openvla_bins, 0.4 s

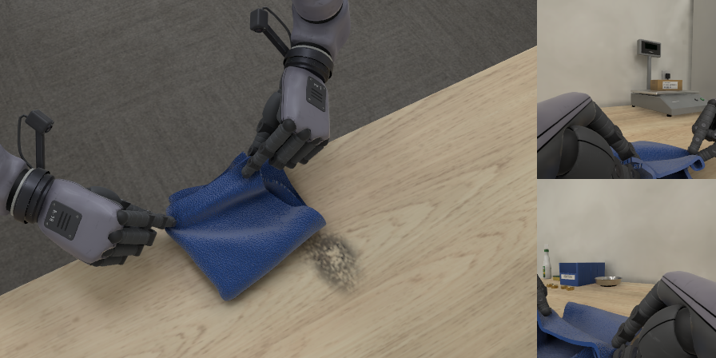R -131 55 766, 71 18 68, 59 39 -71, 0, tips 13 39 125, 21 51 126, 5 45 63, -12 43 56, -28 40 50. L -20 -16 794, -58 77 27, -31 -51 80, 0, tips 13 -39 126, 21 -54 127, 5 -45 63, -12 -43 55, -28 -40 51. Base. Camera 740, 5 -50 -87

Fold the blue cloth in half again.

125 131 129 128 128 128 0 128 128 128 128 128 128 128 128 128 128 128 128 128 128 128 125 131 127 128 128 128 0 128 128 128 128 128 128 128 128 128 128 128 128 128 128 128 128 128 128
